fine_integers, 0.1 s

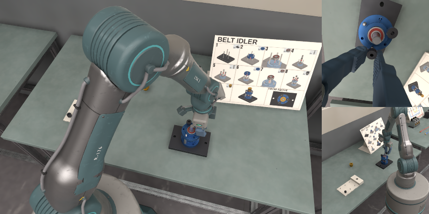R 446 -275 126, 5 -10 -99, 100 0 5, 19. Base. Camera -24 -268 938, 53 18 -83, 27 -96 -3
44598,-27474,12562,21526,21442,-561,1864,0,0,0

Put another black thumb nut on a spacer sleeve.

44638,-27504,12119,21537,21457,-572,977,-2,1,1
